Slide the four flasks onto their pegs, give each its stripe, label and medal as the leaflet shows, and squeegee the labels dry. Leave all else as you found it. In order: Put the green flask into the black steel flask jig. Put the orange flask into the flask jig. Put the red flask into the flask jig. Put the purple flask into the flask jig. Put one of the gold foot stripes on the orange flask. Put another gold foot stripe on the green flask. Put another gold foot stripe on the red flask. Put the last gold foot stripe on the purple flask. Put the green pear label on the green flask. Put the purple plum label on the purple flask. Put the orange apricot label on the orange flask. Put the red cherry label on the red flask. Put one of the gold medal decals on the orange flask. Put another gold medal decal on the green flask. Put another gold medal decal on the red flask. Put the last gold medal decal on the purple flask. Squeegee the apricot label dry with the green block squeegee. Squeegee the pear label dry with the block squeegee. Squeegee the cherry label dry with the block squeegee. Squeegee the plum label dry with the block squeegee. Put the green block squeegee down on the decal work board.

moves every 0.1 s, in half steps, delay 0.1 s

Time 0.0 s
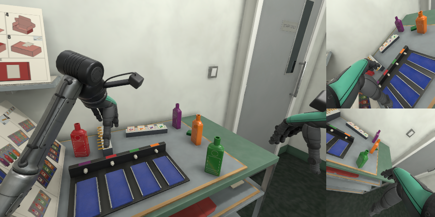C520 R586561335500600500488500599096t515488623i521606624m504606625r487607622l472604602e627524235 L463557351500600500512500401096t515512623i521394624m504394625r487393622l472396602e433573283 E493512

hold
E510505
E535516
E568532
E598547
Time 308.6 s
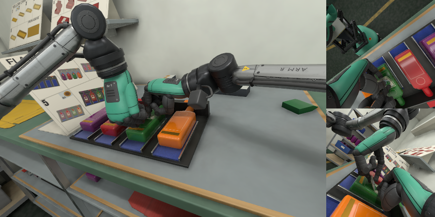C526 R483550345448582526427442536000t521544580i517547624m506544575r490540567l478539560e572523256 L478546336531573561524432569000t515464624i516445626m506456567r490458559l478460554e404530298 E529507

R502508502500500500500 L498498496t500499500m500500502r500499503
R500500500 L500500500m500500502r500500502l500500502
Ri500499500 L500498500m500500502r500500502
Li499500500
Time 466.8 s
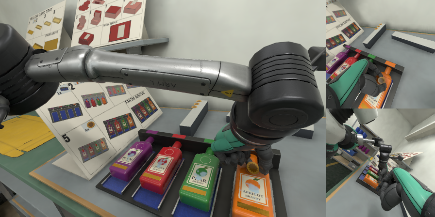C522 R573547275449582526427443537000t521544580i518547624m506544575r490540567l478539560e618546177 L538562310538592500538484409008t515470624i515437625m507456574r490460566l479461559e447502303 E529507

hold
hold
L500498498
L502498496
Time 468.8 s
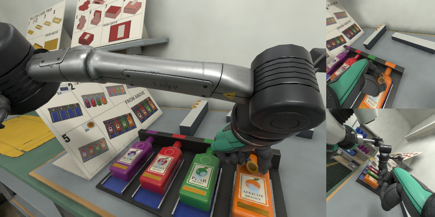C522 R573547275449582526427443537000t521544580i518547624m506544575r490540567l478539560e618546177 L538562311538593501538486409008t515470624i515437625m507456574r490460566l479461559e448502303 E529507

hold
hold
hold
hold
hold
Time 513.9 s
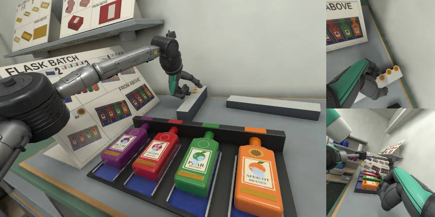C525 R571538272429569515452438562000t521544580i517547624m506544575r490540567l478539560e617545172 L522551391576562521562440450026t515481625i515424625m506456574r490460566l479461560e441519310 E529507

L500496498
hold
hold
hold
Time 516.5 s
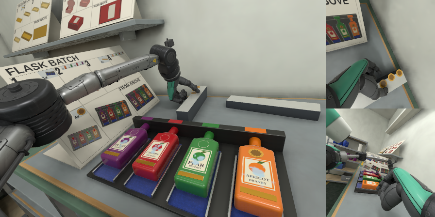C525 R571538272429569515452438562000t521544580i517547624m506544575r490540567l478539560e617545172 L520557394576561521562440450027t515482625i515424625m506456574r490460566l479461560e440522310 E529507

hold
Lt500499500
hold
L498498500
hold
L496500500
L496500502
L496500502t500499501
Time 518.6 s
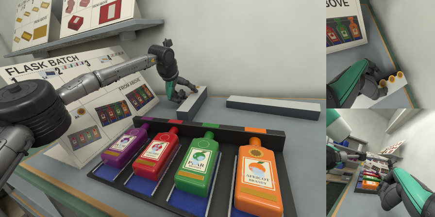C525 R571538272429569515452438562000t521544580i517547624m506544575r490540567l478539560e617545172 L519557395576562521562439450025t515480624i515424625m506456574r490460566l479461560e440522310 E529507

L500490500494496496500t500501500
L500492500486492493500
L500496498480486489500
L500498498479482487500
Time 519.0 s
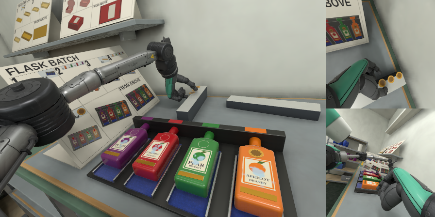C525 R571538272429569515452438562000t521544580i517547624m506544575r490540567l478539560e617545172 L519555395577560520562434458026t514481624i515424625m506456574r490460566l479461560e442522311 E529507

L498496498477482487500t501501500
L500496498477482487500
L500496498477482487500
L500500498475482487500
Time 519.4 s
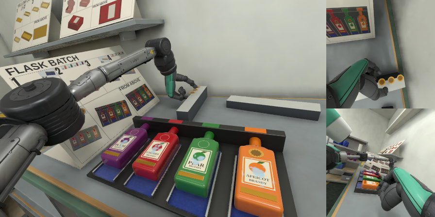C525 R571538272429569515452438562000t521544580i517547624m506544575r490540567l478539560e617545172 L519554394580556520560422480027t515482624i515424625m506456574r490460566l479461560e446522311 E529507

L498500500475482487500
L498500500477482487500
L498500498480484489500
L500502498484488491500
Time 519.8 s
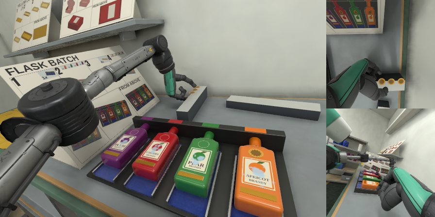C525 R571538272429569515452438562000t521544580i517547624m506544575r490540567l478539560e617545172 L519554394582553521553415503027t515482624i515424625m506456574r490460566l479461560e453524311 E529507

L498502498488492493500
L500502498492494496500
L498500500496496498500
hold
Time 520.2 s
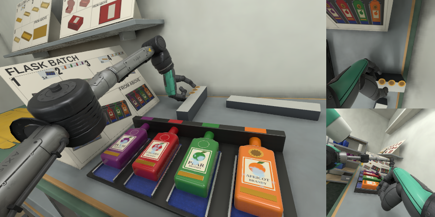C525 R571538272429569515452438562000t521544580i517547624m506544575r490540567l478539560e617545172 L519555394583551522550414513027t515482624i515424625m506456574r490460566l479461560e457525311 E529507

hold
hold
hold
L500496498t500495500i500505500
L500492498t500489500i500511500
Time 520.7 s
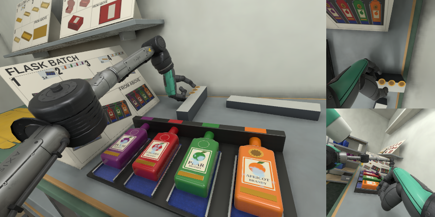C525 R571538272429569515452438562000t521544580i517547624m506544575r490540567l478539560e617545172 L519555394583551522549414513027t515482624i515424625m506456574r490460566l479461560e457525311 E529507

Lt500489500i500512500
Lt500490500i500510500
Lt500495499i500507498m500500499r500500499l500500499
Lt500501500i500502500m499500500r499500500
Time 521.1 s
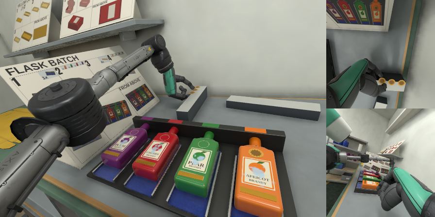C525 R571538272429569515452438562000t521544580i517547624m506544575r490540567l478539560e617545172 L518554394583551522549414513008t515470624i516437625m506456574r490460566l479461560e457524311 E529507

Lt499500500m500500501
Lt500492498i501509498m500500499r500500499l500500499
Lt500499500i500501500m501500500r501500500l500500501
Lt500498499i500503499
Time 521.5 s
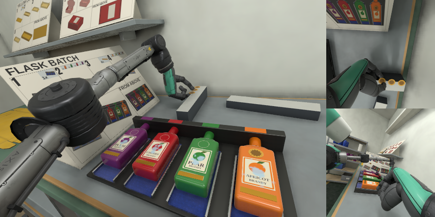C525 R571538272429569515452438562000t521544580i517547624m506544575r490540567l478539560e617545172 L519554394583551522549414513001t515466623i516443624m506456574r490460566l478461559e457524311 E529507

Lt500503501i500497501m500500501r500500501
Lt500499501i500502501
Li500501501
Lt500496501i500503501
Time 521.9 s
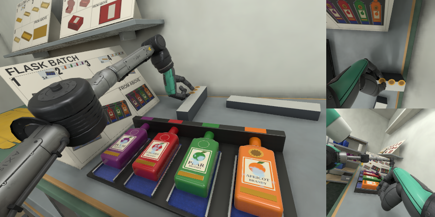C525 R571538272429569515452438562000t521544580i517547624m506544575r490540567l478539560e617545172 L519554394583551522549414513003t515467624i516442625m506456574r490460566l478461560e457524311 E529507

Lt500496500i501505500
Lt500495500i501506500
Lt500495500
Lt500495500i500504499
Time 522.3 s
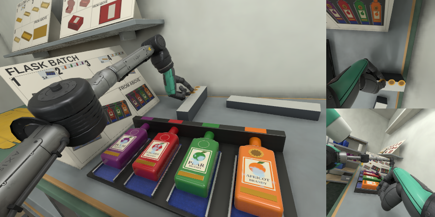C525 R571538272429569515452438562000t521544580i517547624m506544575r490540567l478539560e617545172 L518554394583551522549414513000t515462624i517446626m506456574r490460566l478461560e457524311 E529507

Lt500495500
Lt500496498i501506498m500500499r500500499l501500499
Li501507498m500500497r500500497l501500497
Lt500495498i501509497
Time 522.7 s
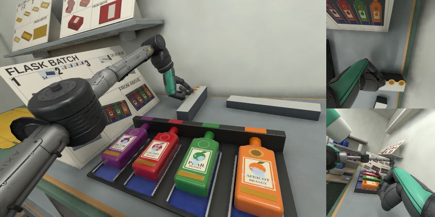C525 R571538272429569515452438562000t521544580i517547624m506544575r490540567l478539560e617545172 L518554394583551522549414513000t515460625i517448626m506456574r490460566l479461560e457524311 E529507

Li501507498m500500497r500500497
Lm500500497r500500497l500500498
hold
Li501504499m500500497r500499498l500499498
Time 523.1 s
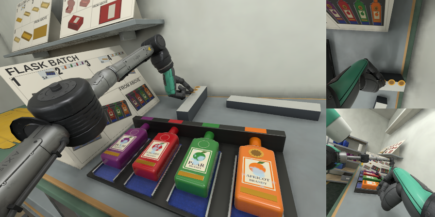C525 R571538272429569515452438562000t521544580i517547624m506544575r490540567l478539560e617545172 L518554394583551522549414513000t515460625i517450625m506456570r490460562l479461556e457524311 E529507

hold
Lm500500499
L500498502
L500496502
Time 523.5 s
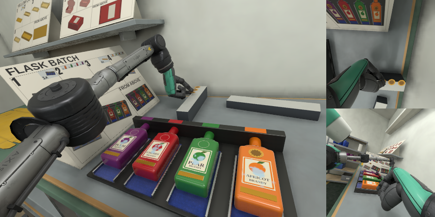C525 R571538272429569515452438562000t521544580i517547624m506544575r490540567l478539560e617545172 L518554394583551522549414513000t515460625i517450625m506456568r490459561l479460555e457524311 E529507

L500494500
L498490500
L498488500
L498488498
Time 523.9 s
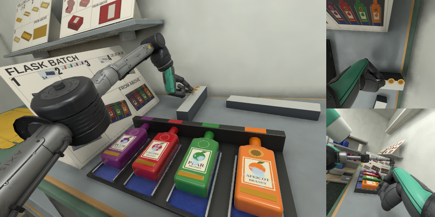C525 R571538272429569515452438562000t521544580i517547624m506544575r490540567l478539560e617545172 L518552394583551522549414513000t515460624i517450625m506456568r490459561l479460555e459524310 E529507

L500488498
L500490500t502495498
L500494500
hold
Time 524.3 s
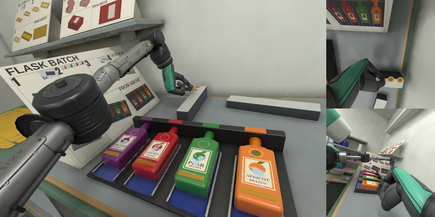C525 R571538272429569515452438562000t521544580i517547624m506544575r490540567l478539560e617545172 L518550394583551522549414513000t515460624i517450625m506456568r490459561l479460555e461523310 E529507

L500498500
hold
hold
L494494492
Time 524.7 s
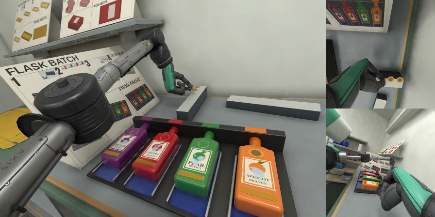C525 R571538272429569515452438562000t521544580i517547624m506544575r490540567l478539560e617545172 L518550394583551522549414513000t515460624i517450625m506456568r490459561l479460555e462523309 E529507

L487490481
L481488471502506500500
L482486461502512500500
L482486453504516502500e426486493
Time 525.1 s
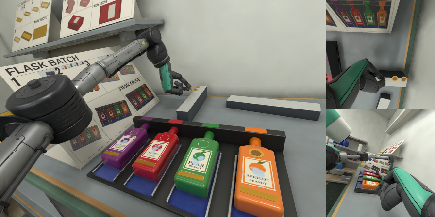C525 R571538272429569515452438562000t521544580i517547624m506544575r490540567l478539560e617545172 L516548390583551521550414511000t515460624i517450625m506456568r490459561l479460555e450522311 E529507

L480486449506520502500
L482486447506524502500
L486486447506526504500t501494499
L492490448508528504500t501493498i500505498
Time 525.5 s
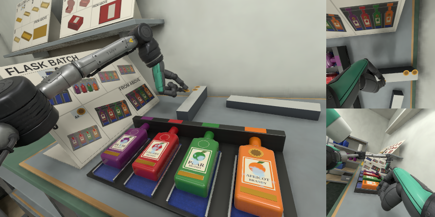C525 R571537272429569515452438562000t521544580i517547624m506544575r490540567l478539560e617545172 L511545378585552510552415499000t515460624i517450625m506456568r490459561l479460555e435520309 E529507

L498492448508530504500m500500499r499499499l500500499
L504494448508532504500
L510494450508532504500t502493498i501503499
L510496454508532504500t502494498i500502499
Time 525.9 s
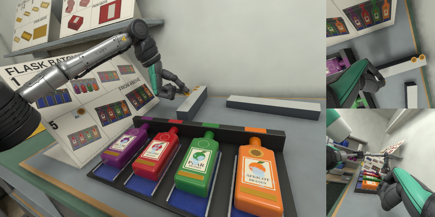C525 R571538272429569515452438562000t521544580i517547624m506544575r490540567l478539560e617545172 L511544367584554495553417482000t515461625i517451625m506456567r490458560l478460554e426520307 E529507

L508496456508530504500
L506496454510530504500m500500501
L506496452510532504500l501500501
L506496454508530504500
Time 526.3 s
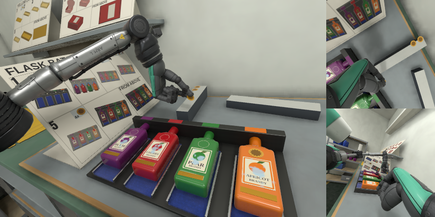C525 R571538272429569515452438562000t521544580i517547624m506544575r490540567l478539560e617545172 L512543356579558480549421464000t515461625i517452625m506456567r490458560l478460554e423520306 E529507

L508496454508530504500
L508496452508532504500e492492494
L508496450508532504500
L510496450510530504500
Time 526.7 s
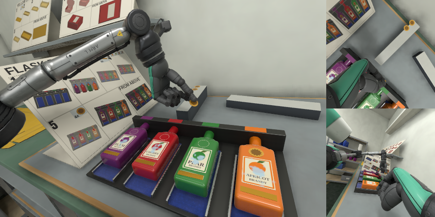C525 R571537271429569515452438562000t521544580i517547624m506544575r490540567l478539560e617545172 L513542345571562466541425448000t515461625i517452625m506456568r490458560l479460555e420519305 E529507

L510494452510530504500
L510494452508530504500
L510494452508530504500
L508496452510530504500
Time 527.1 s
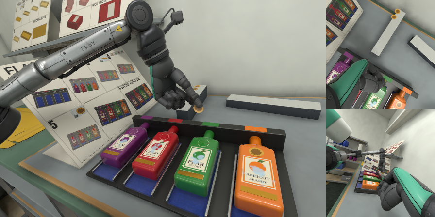C525 R571537271429569515452438562000t521544580i517547624m506544575r490540567l478539560e617545172 L515542334560567456530430435000t515461625i517452625m506456568r490458560l479460555e419518304 E529507

L508498454508530504500
L506508456506526504500
L502522460506522502500
L499526468506516502500
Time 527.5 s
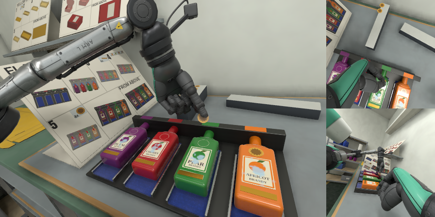C525 R571537271429569515452438562000t521544580i517547624m506544575r490540567l478539560e617545172 L515543324548572449517435426000t515461625i517452625m506456568r490458560l479460555e419518304 E529507

L497524476504512502500
L497522482502510502500
L499518486500508500500
L498508492500504500500e494496496
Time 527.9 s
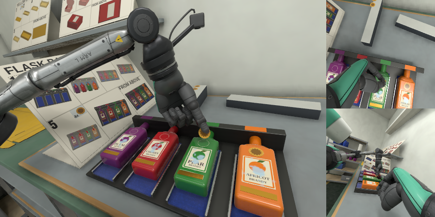C525 R571537271429569515452438562000t521544580i517547624m506544575r490540567l478539560e617545172 L514548319542573447511438423000t515461625i517452625m506456568r490458560l479460555e417520303 E529507

hold
hold
hold
L500500498t500495499i500501500
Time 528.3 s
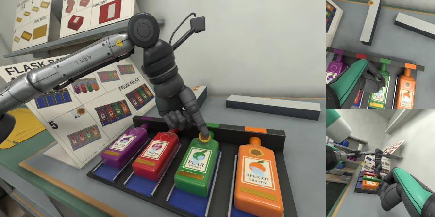C525 R571537272429569515452438562000t521544580i517547624m506544575r490540567l478539560e617545172 L514549318542573447510438422000t515461625i517452625m506456568r490458560l479460555e416520303 E529507

L500500494t500498500
L498500492t500501500i500499500
L498502492i500499500
Lt501502500
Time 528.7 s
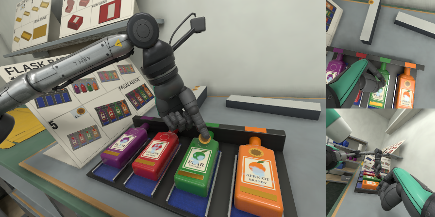C525 R571537272429569515452438562000t521544580i517547624m506544575r490540567l478539560e617545172 L514550317542573447510438422000t515462625i517451625m506456568r490458560l479460555e416520303 E529507

L500502498t500502500i499496501
L500502498t500505500i498491502m500500501r500500501l500500501
Lt500511499i497482501m500500504r500501503l500501502
Lt500509499i498484499m500500505r500502503l500502503
